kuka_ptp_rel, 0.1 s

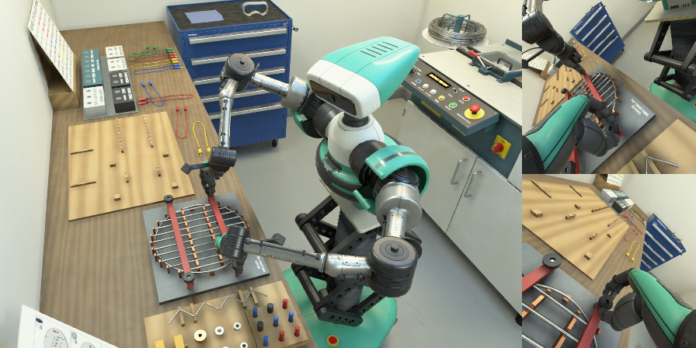R joints 126 26 -118 105 96 -104 157, 466 -143 62, 1 0 -100, 5 -100 0, 22, tips 16 29 124, 24 66 125, 6 66 125, -10 43 56, -22 42 51. L joints 109 58 -100 97 129 -72 -69, 475 177 63, 1 0 -100, 19 98 1, 21, tips 16 -28 124, 24 -64 125, 5 -65 126, -10 -43 56, -22 -42 51. Torso joints 214. Base. Camera 688 890 965, -28 -73 -63, -94 35 1

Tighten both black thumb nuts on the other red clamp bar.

R: PTP_REL {A1 1.71, A2 1.17, A3 -0.86, A4 4.12, A5 -3.81, A6 2.68, A7 -5.50}
R: GRIP(23.3)
L: PTP_REL {A1 0.86, A2 3.20, A3 -0.72, A4 4.22, A5 -2.40, A6 5.42, A7 8.06}
L: GRIP(22.5)
L: SET_thumb({thumb_x 0.3, thumb_y 1.0, thumb_z 0.1})
